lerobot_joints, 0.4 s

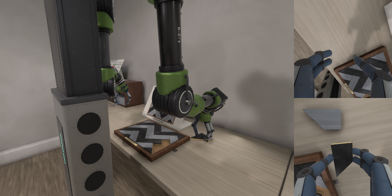R joints -3 -1 90 38 -83 96, 459 -135 864, 0 -3 -100, -9 -99 3, 43, tips 0 -30 145, 12 30 147, -12 30 147. L joints 59 -14 120 39 -104 98, 281 427 969, -3 2 -100, 82 -56 -3, 52, tips 0 35 145, 12 -34 146, -12 -34 146. Torso joints 769. Base. Camera -217 -501 1235, 61 76 -21, 78 -62 -1
{"right_j1.pos": -3.4, "right_j2.pos": -1.2, "right_j3.pos": 89.9, "right_j4.pos": 37.9, "right_j5.pos": -83.3, "right_j6.pos": 96.0, "right_grip.pos": 34, "right_thumb_x.pos": 0.0, "right_thumb_y.pos": -30.5, "right_thumb_z.pos": 145.3, "right_index_x.pos": 11.5, "right_index_y.pos": 29.7, "right_index_z.pos": 146.8, "right_middle_x.pos": -11.5, "right_middle_y.pos": 29.8, "right_middle_z.pos": 146.7, "left_j1.pos": 58.6, "left_j2.pos": -14.2, "left_j3.pos": 120.0, "left_j4.pos": 39.5, "left_j5.pos": -104.3, "left_j6.pos": 97.8, "left_grip.pos": 41, "left_thumb_x.pos": 0.0, "left_thumb_y.pos": 35.0, "left_thumb_z.pos": 145.1, "left_index_x.pos": 11.5, "left_index_y.pos": -34.4, "left_index_z.pos": 146.2, "left_middle_x.pos": -11.5, "left_middle_y.pos": -33.8, "left_middle_z.pos": 146.3, "t1.pos": 769.3, "forward.pos": 0.0, "left.pos": 0.0, "turn_left.pos": 0.0}

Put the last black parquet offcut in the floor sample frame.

{"right_j1.pos": -10.8, "right_j2.pos": -5.5, "right_j3.pos": 94.4, "right_j4.pos": 38.4, "right_j5.pos": -89.9, "right_j6.pos": 88.4, "right_grip.pos": 22, "right_thumb_x.pos": 0.0, "right_thumb_y.pos": -22.0, "right_thumb_z.pos": 143.8, "right_index_x.pos": 11.5, "right_index_y.pos": 22.1, "right_index_z.pos": 145.5, "right_middle_x.pos": -11.5, "right_middle_y.pos": 24.0, "right_middle_z.pos": 144.9, "left_j1.pos": 58.6, "left_j2.pos": -14.2, "left_j3.pos": 120.0, "left_j4.pos": 39.5, "left_j5.pos": -104.3, "left_j6.pos": 97.8, "left_grip.pos": 41, "left_thumb_x.pos": 0.0, "left_thumb_y.pos": 34.5, "left_thumb_z.pos": 145.1, "left_index_x.pos": 11.5, "left_index_y.pos": -34.0, "left_index_z.pos": 146.3, "left_middle_x.pos": -11.5, "left_middle_y.pos": -33.5, "left_middle_z.pos": 146.4, "t1.pos": 769.3, "forward.pos": 0.0, "left.pos": -0.1, "turn_left.pos": 0.0}
